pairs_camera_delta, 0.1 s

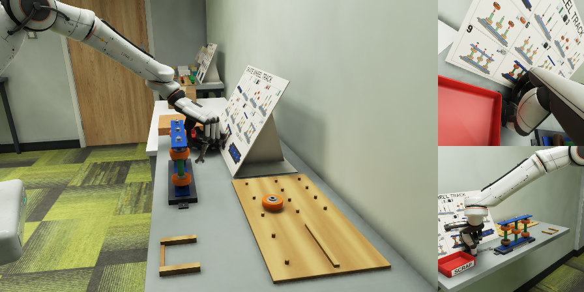R -48 17 1081, 5 97 23, 98 -1 -18, 10, tips 24 44 154, 25 89 156, 8 62 105, -14 57 93, -31 58 81. Base. Camera 1192, -2 -94 -35

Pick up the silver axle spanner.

position x=-1 y=-14 z=-5 thumb thumb_x=+0 thumb_y=+0 thumb_z=+0 index index_x=+0 index_y=+0 index_z=+0 middle middle_x=+0 middle_y=+0 middle_z=+0 ring ring_x=+0 ring_y=+0 ring_z=+1 little little_x=+1 little_y=+0 little_z=+1 | base forward=+0 left=+0 turn_left=+0.0
